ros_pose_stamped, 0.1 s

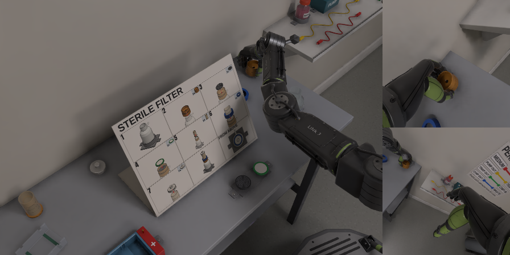R 520 -246 1111, 0 1 -100, 97 25 0, 96, tips 15 -12 123, 21 106 124, 4 106 125, -13 107 122, -28 104 102. L 722 129 827, 1 -1 -100, -100 -2 -1, 48, tips 15 -19 124, 21 -83 126, 4 -81 125, -12 -77 122, -27 -78 109. Base. Camera -212 759 1792, 60 -24 -76, -38 -93 0
right_pose: {position: {x: 0.5204, y: -0.2459, z: 1.1110}, orientation: {x: -0.612, y: -0.791, z: -0.002, w: 0.003}}
right_gripper: {position: 0.0960}
right_thumb: {thumb_x: 0.0150, thumb_y: -0.0120, thumb_z: 0.1231}
right_index: {index_x: 0.0211, index_y: 0.1057, index_z: 0.1242}
right_middle: {middle_x: 0.0040, middle_y: 0.1062, middle_z: 0.1253}
right_ring: {ring_x: -0.0125, ring_y: 0.1067, ring_z: 0.1216}
right_little: {little_x: -0.0282, little_y: 0.1044, little_z: 0.1022}
left_pose: {position: {x: 0.7219, y: 0.1286, z: 0.8271}, orientation: {x: -0.715, y: 0.699, z: -0.006, w: 0.000}}
left_gripper: {position: 0.0476}
left_thumb: {thumb_x: 0.0150, thumb_y: -0.0192, thumb_z: 0.1243}
left_index: {index_x: 0.0210, index_y: -0.0826, index_z: 0.1257}
left_middle: {middle_x: 0.0041, middle_y: -0.0810, middle_z: 0.1253}
left_ring: {ring_x: -0.0121, ring_y: -0.0766, ring_z: 0.1215}
left_little: {little_x: -0.0275, little_y: -0.0780, little_z: 0.1094}
base: {forward: 0.0000, left: 0.0000, turn_left: 0.000}

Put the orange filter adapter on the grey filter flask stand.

right_pose: {position: {x: 0.5201, y: -0.2458, z: 1.1111}, orientation: {x: -0.612, y: -0.791, z: -0.002, w: 0.002}}
left_pose: {position: {x: 0.7108, y: 0.1288, z: 0.8521}, orientation: {x: -0.761, y: 0.649, z: -0.005, w: -0.001}}
left_gripper: {position: 0.0323}
left_thumb: {thumb_x: 0.0164, thumb_y: -0.0372, thumb_z: 0.1205}
left_index: {index_x: 0.0204, index_y: -0.0688, index_z: 0.1245}
left_middle: {middle_x: 0.0043, middle_y: -0.0745, middle_z: 0.1243}
left_ring: {ring_x: -0.0122, ring_y: -0.0771, ring_z: 0.1215}
left_little: {little_x: -0.0274, little_y: -0.0777, little_z: 0.1094}
base: {forward: 0.0000, left: 0.0001, turn_left: 0.000}
